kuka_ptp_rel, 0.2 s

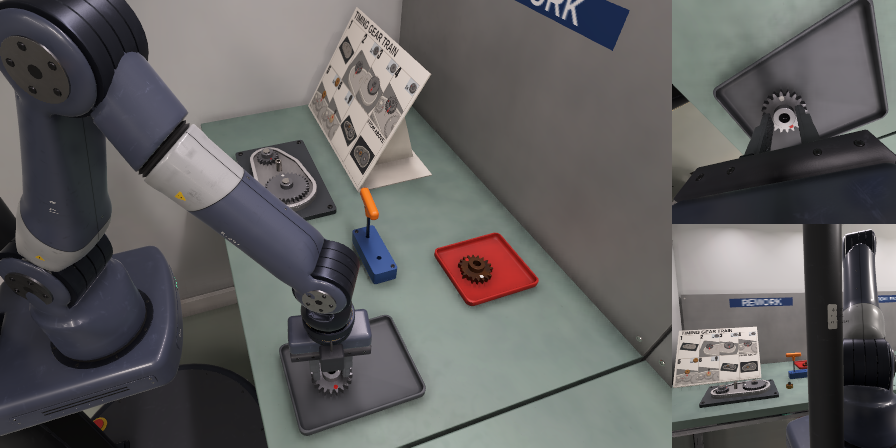R joints 32 35 100 0 45 -109, 399 -211 31, 0 0 -100, 98 -22 0, 34. Torso joints 491. Base. Camera 309 -533 664, 22 68 -69, 95 -33 -2

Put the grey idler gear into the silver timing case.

PTP_REL {A1 -0.08, A2 0.08, A3 -0.13, A4 -0.01, A5 0.04, A6 0.08}
GRIP(0.0)
